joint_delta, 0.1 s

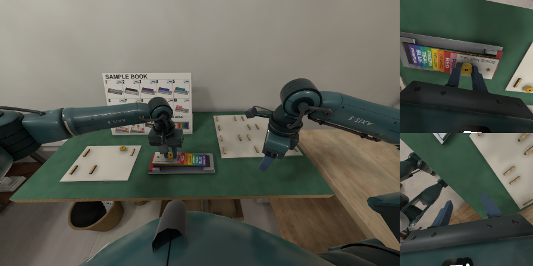R joints 74 68 -67 133 -89 100 10, 327 -253 1027, 0 0 -100, 80 -60 0, 66. L joints 87 22 -96 95 -94 83 60, 450 51 947, 0 0 -100, 23 97 0, 25. Torso joints 438. Base. Camera 111 -13 1371, 72 -11 -68, -16 -99 0

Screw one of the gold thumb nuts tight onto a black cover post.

L501499499502500499363496 B500500500
